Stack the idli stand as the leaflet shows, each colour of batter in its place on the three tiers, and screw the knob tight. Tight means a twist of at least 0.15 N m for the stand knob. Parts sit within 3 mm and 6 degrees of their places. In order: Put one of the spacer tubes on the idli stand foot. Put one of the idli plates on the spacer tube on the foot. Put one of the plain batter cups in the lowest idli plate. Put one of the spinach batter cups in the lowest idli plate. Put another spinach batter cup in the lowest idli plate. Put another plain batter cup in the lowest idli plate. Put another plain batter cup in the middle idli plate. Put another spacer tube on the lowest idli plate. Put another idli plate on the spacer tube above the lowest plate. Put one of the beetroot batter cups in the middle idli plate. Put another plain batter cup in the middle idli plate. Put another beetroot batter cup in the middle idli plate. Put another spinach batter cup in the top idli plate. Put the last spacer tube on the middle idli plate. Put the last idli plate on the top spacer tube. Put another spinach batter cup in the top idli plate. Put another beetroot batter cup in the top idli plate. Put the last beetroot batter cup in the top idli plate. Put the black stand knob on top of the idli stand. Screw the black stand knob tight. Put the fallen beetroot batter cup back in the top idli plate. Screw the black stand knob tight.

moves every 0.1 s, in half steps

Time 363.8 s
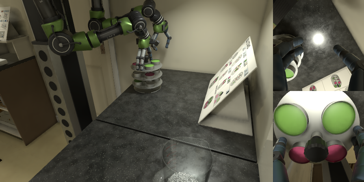C529 R506586485500600498454498411126t500425645i512575646m488575646e415541449 L532576528500600500594500533060t500539645i512462646m488462647e437541550

hold
R498514498498498502500
R498514498496496503500
R498516498
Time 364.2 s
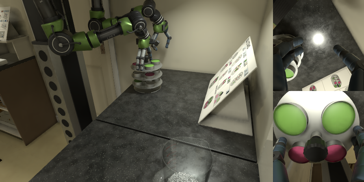C529 R506586485500600499455499411126t500425645i512575646m488575646e415541449 L532576528500600500594500533060t500539645i512462646m488462647e437541550

hold
hold
R498514500496498503500
hold
hold
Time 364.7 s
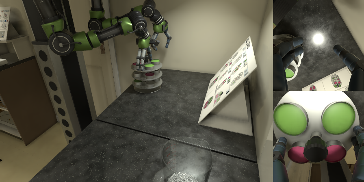C529 R506586485500600498456498410126t500425645i512575646m488575646e416541449 L532576528500600500594500533060t500539645i512462646m488462647e437541550

R498514498498498502500
hold
R496514499496496503500
hold
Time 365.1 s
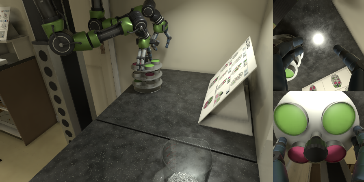C529 R506586485500600499457499410126t500425645i512575646m488575646e416541449 L532576528500600500594500533060t500539645i512462646m488462647e437541550

hold
hold
hold
hold
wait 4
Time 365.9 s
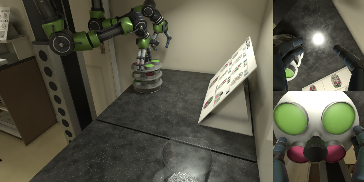C529 R506586485500600498458498409126t500425645i512575646m488575646e416541449 L532576528500600500594500533060t500539645i512462646m488462647e437541550

hold
hold
hold
hold
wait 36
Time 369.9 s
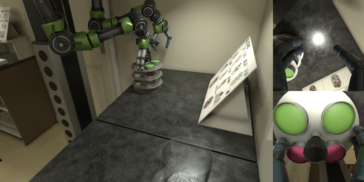C529 R506586485500600498458498409126t500425645i512575646m488575646e416541449 L532576528500600500594500533060t500539645i512462646m488462647e437541550

hold
hold
hold
hold
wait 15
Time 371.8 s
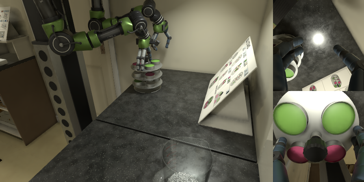C529 R506586485500600498458498409126t500425645i512575646m488575646e416541449 L532576528500600500594500533060t500539645i512462646m488462647e437541550

hold
hold
hold
hold
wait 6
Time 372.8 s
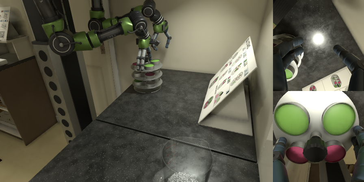C529 R506586485500600498458498409126t500425645i512575646m488575646e416541449 L532576528500600500594500533060t500539645i512462646m488462647e437541550

hold
hold
hold
hold
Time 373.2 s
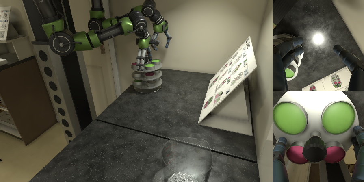C529 R506586485500600498458498409126t500425645i512575646m488575646e416541449 L532576528500600500594500533060t500539645i512462646m488462647e437541550

hold
hold
hold
hold
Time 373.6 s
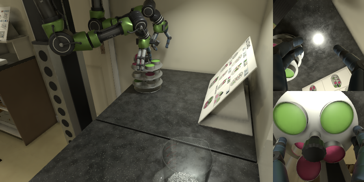C529 R506586485500600498458498409126t500425645i512574646m488575646e416541449 L532576528500600500594500533060t500539645i512462646m488462647e437541550

hold
hold
hold
hold
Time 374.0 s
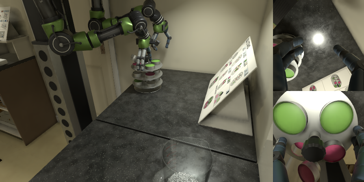C529 R506586485500600499458499409126t500425645i512575646m488575646e416541449 L532576528500600500594500533060t500539645i512462646m488462647e437541550

hold
hold
hold
hold
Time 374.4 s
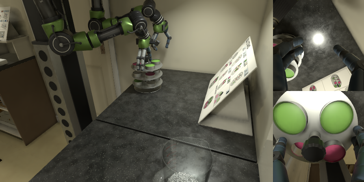C529 R506586485500600499458499409126t500425645i512575646m488575646e416541449 L532576528500600500594500533060t500539645i512462646m488462647e437541550

hold
hold
hold
hold
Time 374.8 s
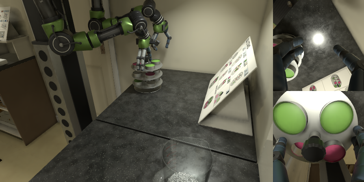C529 R506586485500600499458499409126t500425645i512575646m488575646e416541449 L532576528500600500594500533060t500539645i512462646m488462647e437541550

hold
hold
hold
hold
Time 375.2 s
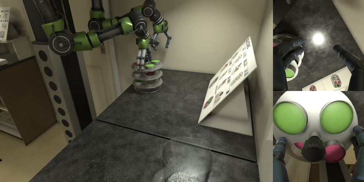C529 R506586485500600499458499409126t500425645i512575646m488575646e416541449 L532576528500600500594500533060t500539645i512462646m488462647e437541550

hold
hold
hold
hold
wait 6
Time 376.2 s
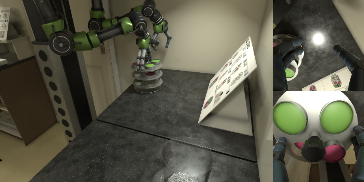C529 R506586485500600499458499409126t500425645i512575646m488575646e416541449 L532576528500600500594500533060t500539645i512462646m488462647e437541550

hold
hold
hold
hold
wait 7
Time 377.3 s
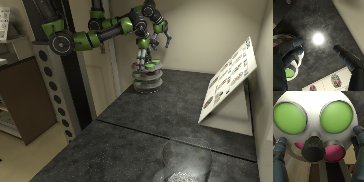C529 R506586485500600499458499409126t500425645i512575646m488575646e416541449 L532576528500600500594500533060t500539645i512462646m488462647e437541550

hold
hold
hold
hold
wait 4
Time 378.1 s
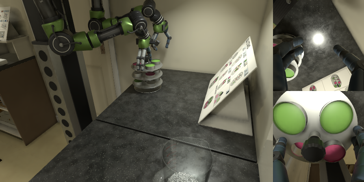C529 R506586485500600499458499409126t500425645i512575646m488575646e416541449 L532576528500600500594500533060t500539645i512462646m488462647e437541550

hold
hold
hold
hold
hold
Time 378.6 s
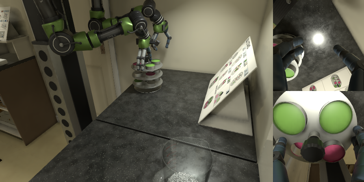C529 R506586485500600498458499409126t500425645i512574646m488575646e416541449 L532576528500600500594500533060t500539645i512462646m488462647e437541550

hold
R496506503498500502500
R497498505500500500500
R497490506
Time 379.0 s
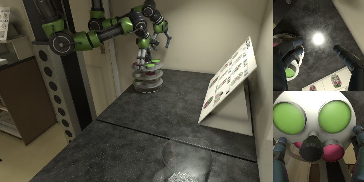C529 R506585485500600499458499409126t500425645i512574646m488574646e416541449 L532576528500600500594500533060t500539645i512462646m488462647e437542550

R499480508500500500500
R501466508502500500500
R501454506
R501440504
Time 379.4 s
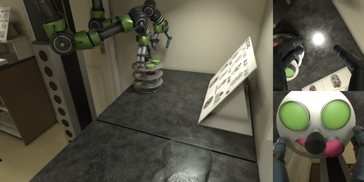C529 R506581487500600500458500409126t500425646i512574646m488574646e417541450 L532576528500600500594500533060t500539645i512462646m488462647e437542550

R500430500
R500430500
R498436500
R496448499
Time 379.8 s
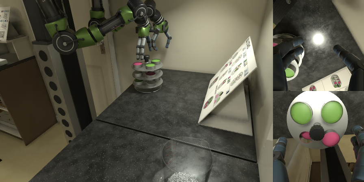C529 R507570487500600500458500409126t500425646i512574646m488574646e419541450 L532576528500600500594500533060t500539645i512462646m488462647e437541550

R496460499
R495476497
hold
hold
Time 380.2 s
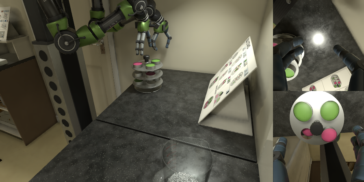C529 R506565487500600500458500409126t500425646i512574646m488574646e421540451 L532576528500600500594500533060t500539645i512462646m488462647e437541550

hold
R498498500
hold
L490500503502500502500t500501500i500499500m500499500
L479502509504500501500
L462504515510498503500t500503500i500497500m500497500
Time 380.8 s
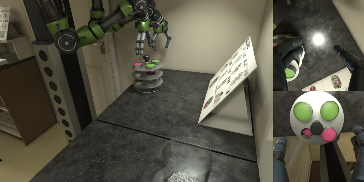C529 R506565487500600500458500409126t500425646i512574646m488574646e421540451 L531577529500600501594500533061t500540645i512462646m488461647e436541550

L441506526515498504500
L426508532519496507500t500504500i500496500m500496500
L414510538521496509500
L409510541523496509500t500504500i500495500m500495500
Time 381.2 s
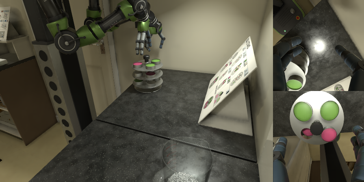C529 R506565487500600500458500409126t500425646i512574646m488574646e421540451 L521578534496599510594500535068t500543645i512458646m488458647e428540555

L405508543525496509500
L405506543526494511500t500505500i500495500m500495500
L405506541526494511500
L406508539526494511500t500505500i500495500m500495500
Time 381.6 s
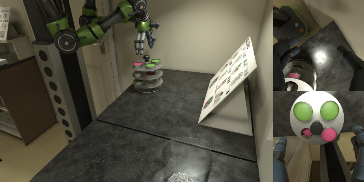C529 R506565487500600500458500409126t500425646i512574646m488574646e421540451 L505579541491597524593500537078t500548645i512453646m488453647e419536562

L406510539526496511500
L410510537524496511500t500504500i500495500m500496500
L416510536521496509500i500497500m500497500
L427510530519496509500t500503500i500497500m500497500
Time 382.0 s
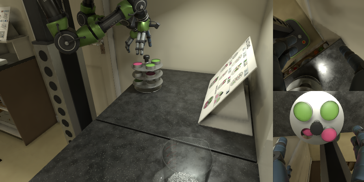C529 R506565487500600500458500409126t500425646i512574646m488574646e421540451 L490581547485592537592500539086t500552645i512449647m488449647e415532573

L442508522515496508500
L459506514
hold
L488500502502500502500
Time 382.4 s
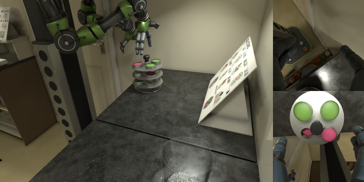C529 R506565487500600500458500409126t500425646i512574646m488574646e421540451 L483582551481589542591500541090t500554645i512447647m488447647e414529578

hold
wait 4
L498500498
hold
hold
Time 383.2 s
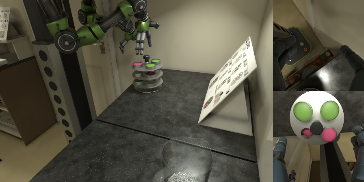C529 R506565487500600500458500409126t500425646i512574646m488574646e421540451 L482582550481588543591500541090t500554645i512447647m488447647e415529579

R491498491t500501500i500499500m500499500 L495510493496496499500
R484496484498496500500t500503500i500497500m500497500 L494520487492494497500
R474494473496494501500t500505502i500496502m500496502 L491532479487490496500
R467492464496490501500t500502500i500497500m500497500 L488542473483486496500t500499500i500501500
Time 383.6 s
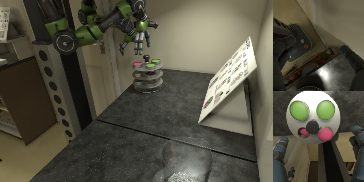C529 R504564484500600499460499408126t500428647i512571647m488571647e420541450 L482586548480591538590501544090t500554645i512447647m488447647e415529579

R458490457494488503500t500502501i500497501m500497501 L483554466477480495500m500501500
R455488452494488503500t500507502i500494502m500494502 L481562462473476496500m500499500
R451490450492486503500t500503499i500497499m500497499 L474568459471472496500t500499500i500501500m500501500
R449492451492486503500 L472572459469470496500m500499500
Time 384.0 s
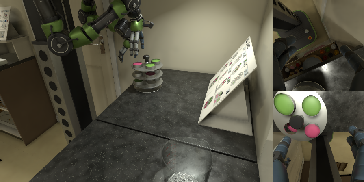C529 R497563476499600495467495406115t500433647i512566648m488566648e415542448 L479596542479595521583506555088t500553645i512448647m488447647e415529579

R447494451492486503500t500500498i500499498m500499498 L470572462469466498500t500495500i500503500m500503500
R447496451492486503500t500502499i500497499m500497499 L472570461469464498500t500499500i500502500m500502500
R445498451490484503500t500501500i500498500m500498500 L473566463472462500500t500496500i500503500
R445502453490482503500t500507501i500494501m500494501 L471564464474462500500t500501500i500501500m500501500
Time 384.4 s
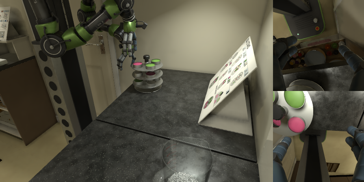C529 R488562468498600491475491404112t500434646i512563646m488563647e408542447 L474608535477597501570516569083t500550645i512450646m488449647e414529579

R446506457490482503500t500501500i500499500m500499500 L469562466476460501500m500501500
R446512461490482501500t500506501i500495501m500495501 L467560468478460503500t500501500m500502500
R444520463490482501500t500501500i500498500m500498500 L466558472480458503500
R443526465490480501500t500502500 L466558474482458504500t500499500m500499500
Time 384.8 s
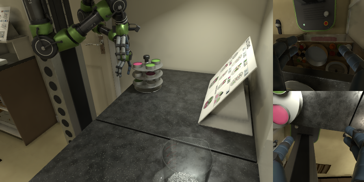C529 R479565461499599485486485402103t500439646i512559647m488559647e401542446 L469618529478596484552526581083t500551645i512451646m488450647e414529579

R441530468490480501500t500507501i500494501m500494501 L465556481484456504500i500501500m500501500
R441532468492480501500t500502499i500498499m500498499 L466552485487456506500
R443534467492480501500t500502499 L464548491489456506500t500495500i500504500m500503500
R443534467490480501500i500499500m500499500 L467546494491456507500t500499500i500501500m500500499
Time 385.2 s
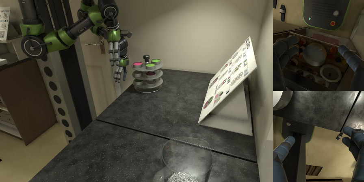C529 R470570456500598481497481402097t500442646i512556647m488557647e390542445 L464627526481594471530534589079t500548645i512452646m488452647e414529579

R445532467490480501500t500501500i500499500m500499500 L467544496493456507500m500501500
R445530465490480501500t500503500i500496500m500496500 L467544498493454509500t500501500i500500501m500501500
R442530464490480499500t500510501i500492501m500492501 L467546498495454509500i500501500
R440530464490480499500t500501500i500499500m500499500 L470548500497454508500t500499500i500501500
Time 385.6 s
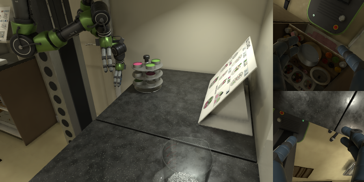C529 R461575450503597475509475404087t500448646i512552647m488552647e379540446 L458635526485592463504538593079t500549645i512453647m488452647e414529579

R439532466490480499500t500505500i500496500m500496500 L473552496499456508500m500501500
R441532468492480499500t500500499i500500499m500500499 L477554495501456508500
R442532472492480499500t500504500i500497500m500497500 L479556493503456508500t500495500i500503500m500504500
R442532474492478499500t500501500i500499500m500499500 L479554493503456508500t500499500i500501500m500501500
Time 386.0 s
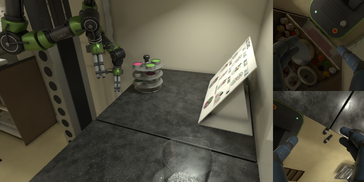C529 R451581445506596471519470406083t500450646i512550647m488550647e368536447 L455644525491592461479537591075t500546645i512454647m488454647e417531578

R440532474492478499500 L481556491505456507500t500496500i500503500m500503500
R440534476494478499500t500499500 L482558488507456509500t500499500i500501500m500501500
R440536478496478499500t500503500i500497500m500497500 L482558488511456509500t500500501
R441540484498478498500t500502500 L478556489514458510500t500499500
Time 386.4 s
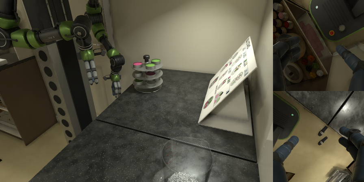C529 R441586441511594469531467411081t500451646i512548647m488548647e357531450 L452653523497593463455531584073t500545646i512455647m488455647e425534577

R442542488500478500500t500505500i500496500m500496500 L477554493519460509500t500499500i500501500m500502500
R444544492500476500500t500502500 L474554500521462509500t500498500i500503500m500503500
R449544493502476502500t500505500i500496500m500496500 L469548506527468506500t500497500i500504500m500504500
R449546495502476502500t500502500i500498500m500498500 L461544511529476506500i500503500
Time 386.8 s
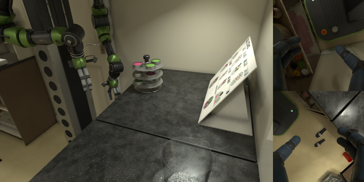C529 R433594439515595472543468416073t500455646i512545647m488545647e349525456 L447662523499597475437519576067t500543646i512458647m488458647e436537574

R449548497505478503500t500505500i500496500m500496500 L456536514531490504500t500497500i500502500
R447552499506476503500t500501500i500498500m500498500 L452530519529502502500t500492499i500505500m500506500
R450552503507476505500t500504500i500497500m500497500 L454522520524510501500t500498500i500502500m500502500
R450552507507476505500t500500499i500499500m500499500 L458514520522516499500t500494499i500506499m500506499
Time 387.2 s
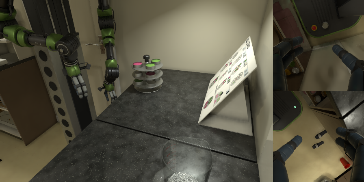C529 R424602439517596477555471421067t500458646i512542647m488542647e346522464 L440667527499600490437507578059t500538645i512461647m488462647e447540568

R455548508507478507500 L466510517518518498500t500502500i500501500m500499500
R459544508507482507500t500500499 L472506514514518498500m500499500
R466534505507484505500i500499500m500499500 L480502513510514499500m500499500
R474526504505488503500t500500501 L485500508508512499500
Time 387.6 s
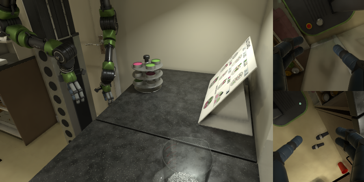C529 R418609440516597482564476427066t500458645i512542647m488542647e347521471 L435668529500600498445501583059t500539645i512462647m488462646e452541563

Rt500500501 L491500505
L496500503
R498502500
hold
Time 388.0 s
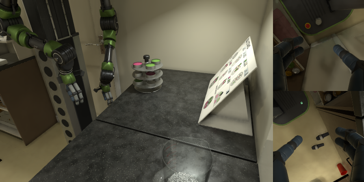C529 R416610441516597483565477428066t500458646i512541647m488541647e348520473 L434668530500600500447500585059t500539645i512462647m488462646e452541562

hold
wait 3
R504500497 L502500502
hold
hold
